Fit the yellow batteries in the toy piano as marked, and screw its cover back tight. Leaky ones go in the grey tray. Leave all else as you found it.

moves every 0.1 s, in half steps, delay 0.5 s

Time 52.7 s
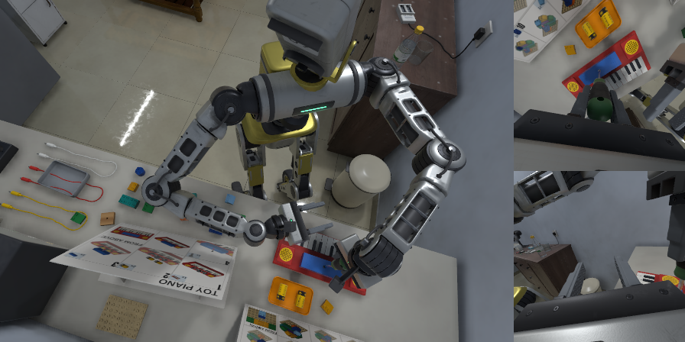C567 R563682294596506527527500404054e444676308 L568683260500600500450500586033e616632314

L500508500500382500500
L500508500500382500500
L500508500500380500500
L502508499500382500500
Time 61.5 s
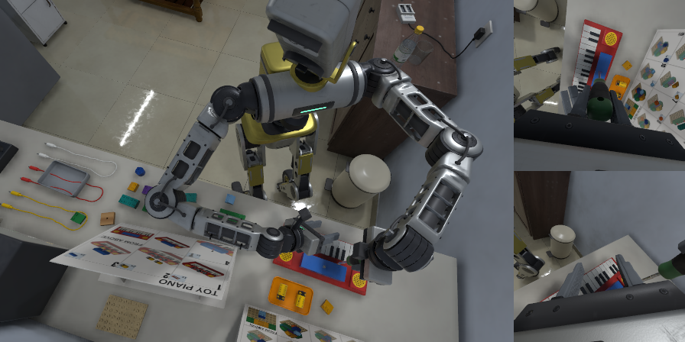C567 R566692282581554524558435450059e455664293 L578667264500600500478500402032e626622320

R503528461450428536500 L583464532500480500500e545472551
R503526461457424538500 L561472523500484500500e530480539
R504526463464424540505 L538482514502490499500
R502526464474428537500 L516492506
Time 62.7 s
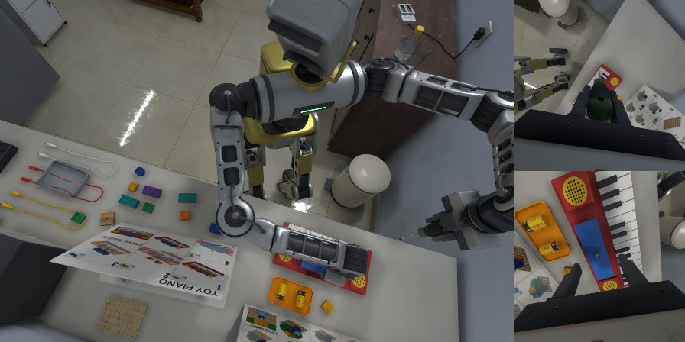C567 R568711260502600501535498594066e499650282 L615651277500600501509501400032e648615338

hold
R502510499
R502524501
R502540501
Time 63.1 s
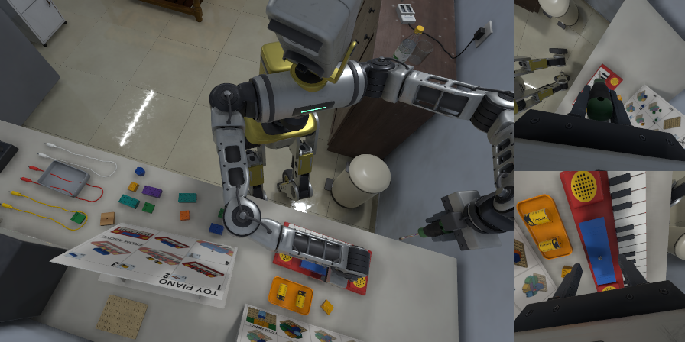C567 R568714260500600500532500595066e500650282 L615651277500600501509501400032e648615338

R501548498
R499542498
R498528501e502506501
R498514501
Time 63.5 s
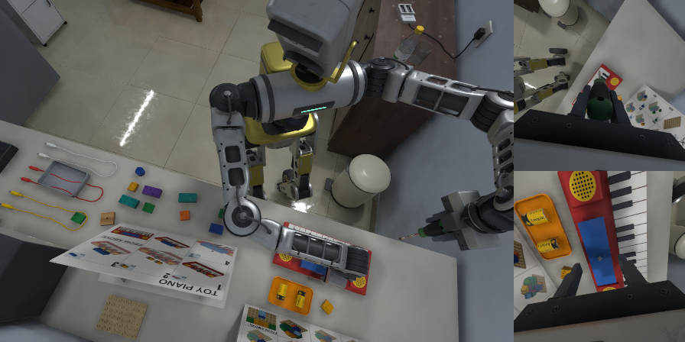C567 R568715260500600500532500595066e500651282 L615651277500600501509501400032e648615338

hold
hold
R500500500500500500460
R500500500500500500460
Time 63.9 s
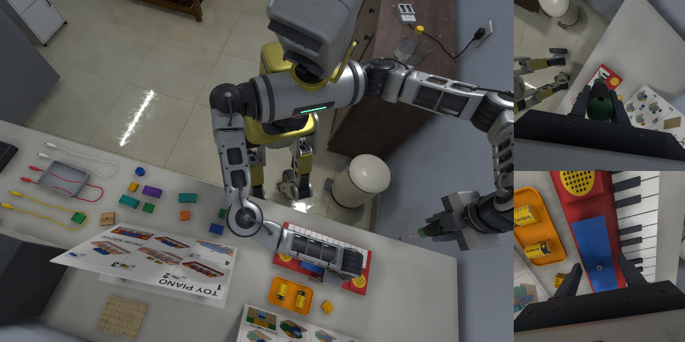C567 R569724260500600500532500595066e502656283 L615651277500600501509501400032e648615338

R500500500500500500460
R500502500500500500490
R500500500500500500490
R500500500500500500490
hold
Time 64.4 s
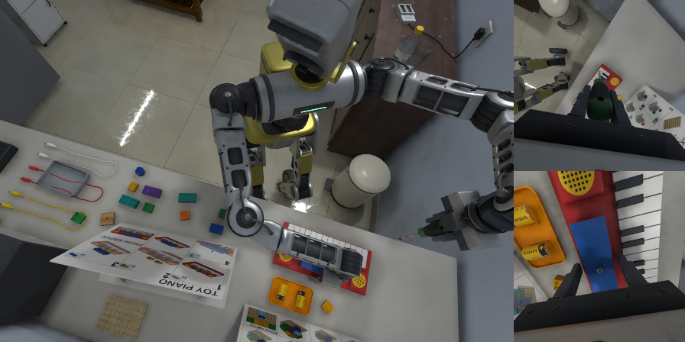C567 R568725260500600500532500595048e502655283 L615651277500600501509501400032e648615338

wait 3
R500498500
R500492500
R499482502
R499472502
R500464500
R501460498
R502468499
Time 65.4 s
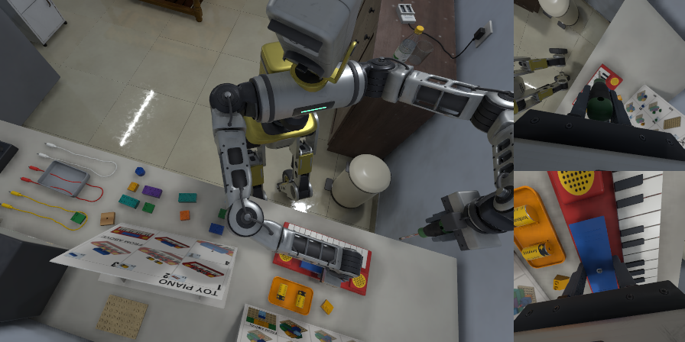C567 R568724260500600500532500595045e502655283 L615651277500600501509501400032e648615338

R500480500
hold
R500496500
hold
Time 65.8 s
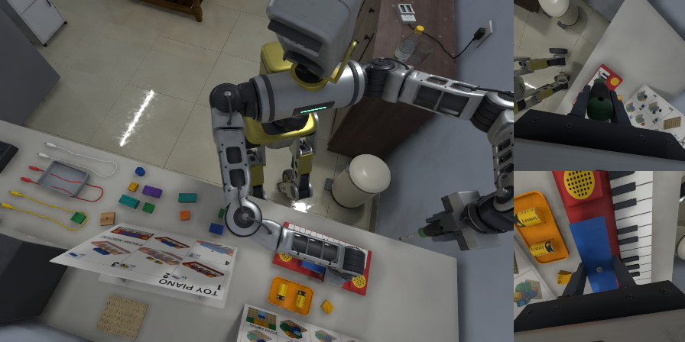C567 R568717260500600500532500595045e501652283 L615651277500600501509501400032e648615338

hold
hold
R498486501
R493470504500494500500
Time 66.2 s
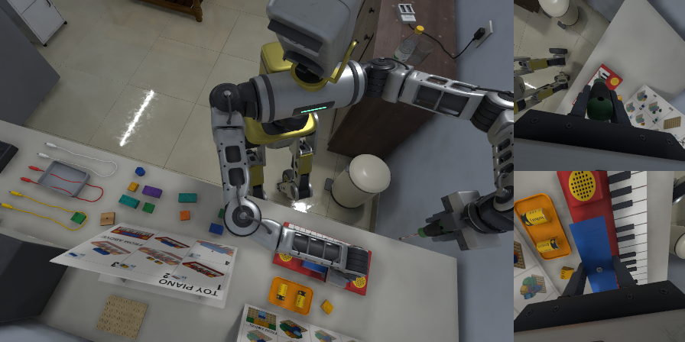C567 R568715260500600500532500595045e500651282 L615651277500600501509501400032e648615338

R472458517500476500500
R448456530498458499500
R430458540498442499500e415472496
R420466545498434499500e409474502
R416482548498430501500
R419500549499428502500
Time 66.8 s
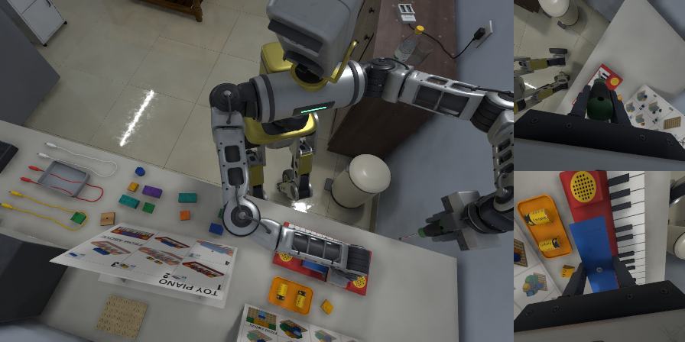C567 R568712260500600500530500595045e499649282 L615651277500600501509501400032e648615338

R421516549499428502500
R420530547501428504500
R420544547501430504500
R423552544503432503500
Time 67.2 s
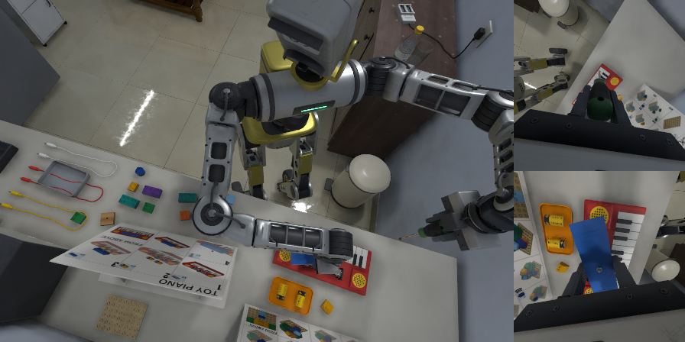C567 R554703268502600498491503600045e482644281 L615650277500600501509500400032e648615338

R430556540503436503500
R443554534503444503500e456512526
R461548524501462502500e474508516
R479538513501478502500
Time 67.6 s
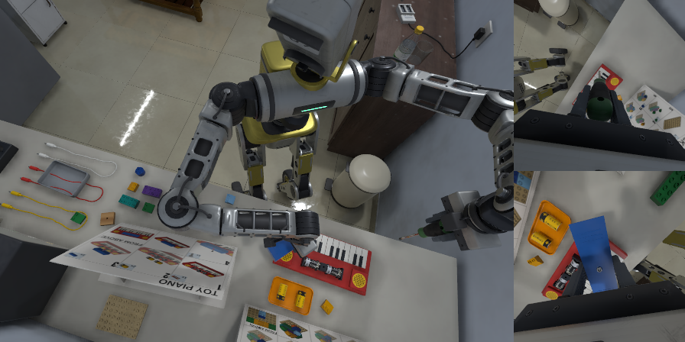C567 R537705278502600497442503581045e464645286 L615651277500600501509501400032e648615338

R491524505501490502500
R498512501
R500508500
L500500500
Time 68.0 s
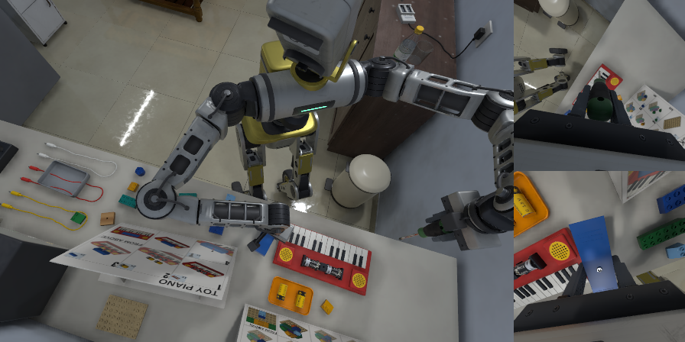C567 R521718288500600500410500543045e450649293 L615651277500600501509501400032e648615338

hold
R500500500
hold
hold
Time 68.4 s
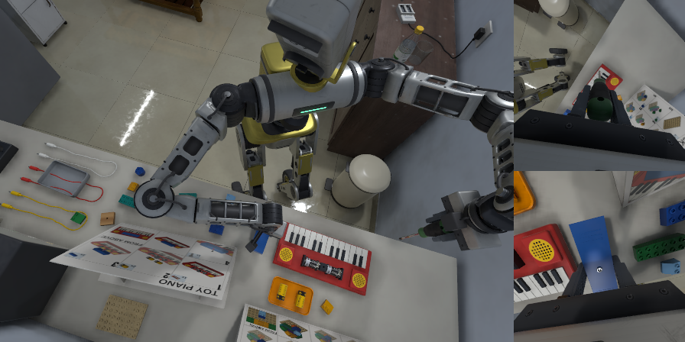C567 R519723289500600500407500536045e450650293 L615650277500600501509501400032e648615338

R500506500
R500516500
R500528500
R502534499
R502528501
R500518500
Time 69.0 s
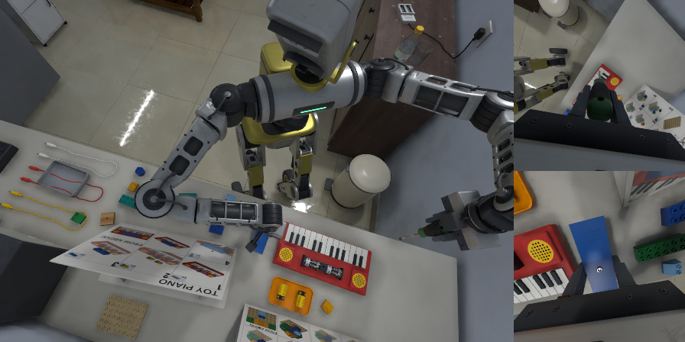C567 R519724289500600500407500537045e450651293 L615651277500600501509501400032e648615338

R500510500
R500506500499500498519
hold
R498500501500500500500
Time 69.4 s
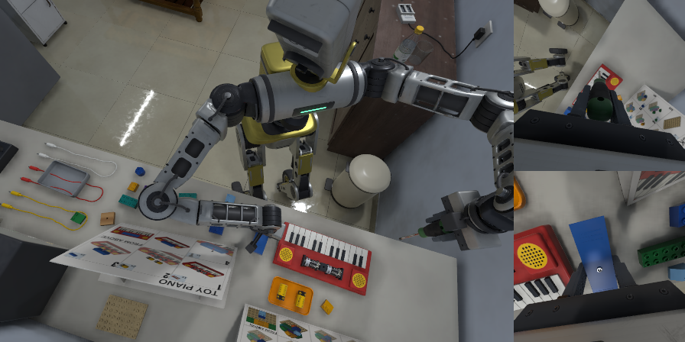C567 R520730289499600500407499537045e451654293 L615651277500600501509501400032e648615338

hold
hold
hold
R500482500
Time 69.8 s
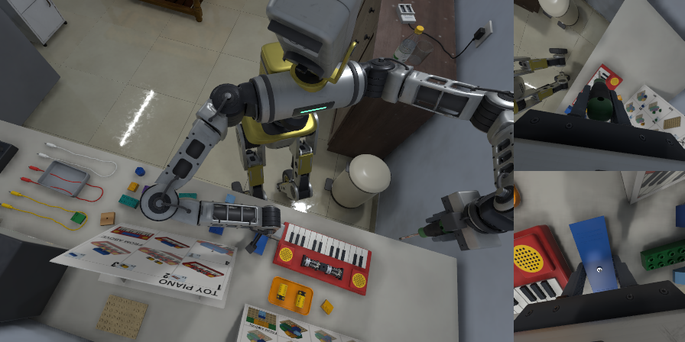C567 R520732289500600500407500537064e451654293 L615651277500600501509501400032e648615338

R500460500500502500503
R507440496500510500500
R519430488500522500490
R544442474500546500500
R565464460500568500495e563490466
R580482447502586499500e579496464
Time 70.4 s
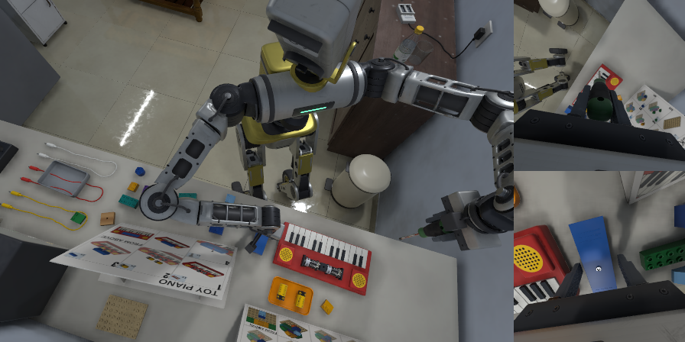C567 R519729289500600500407500537065e450653293 L615651277500600501509501400032e648615338

R587488442502594499494
R591488441500598500500
R591486441498598501495
R586490445498592501500
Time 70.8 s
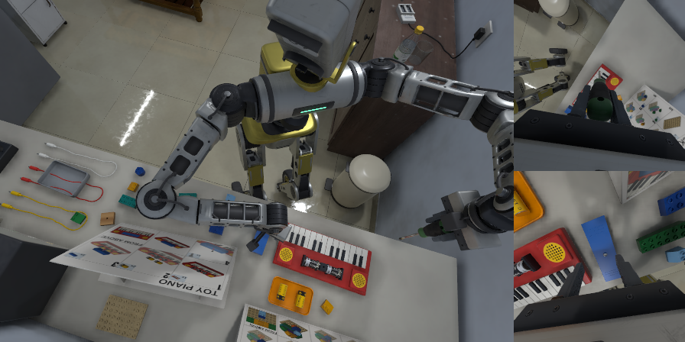C567 R526716285500600500419500559052e457649289 L615650277500600501509501400032e648615338

R575500452500580500500e583502492
R555512467499558498500
R534518479498536499500
R514518490498516499500
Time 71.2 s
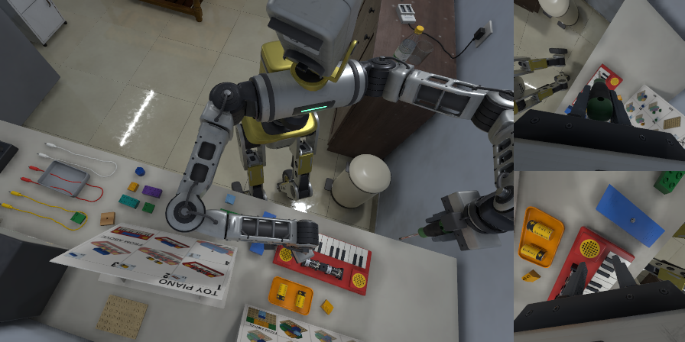C567 R542714274500600501467499594046e472649284 L615651277500600501509501400032e648615338

R503512495498504501503
R498506499500500500500
R498504501500500500496
hold
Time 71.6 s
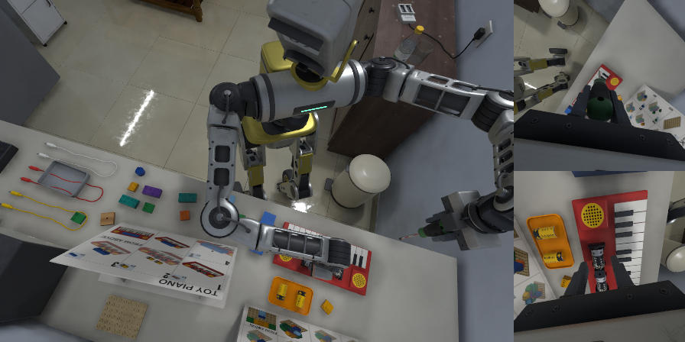C567 R558713264500600501524499597041e489651282 L615651277500600501509501400032e648615338

hold
hold
hold
hold
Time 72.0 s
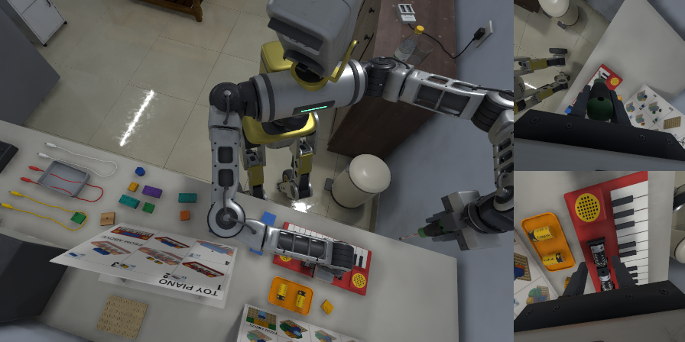C567 R560716263500600500532500595043e491652282 L615651277500600501509501400032e648615338

R500508500
R500522500
R501538502
R500548500
R498542501
R498528499
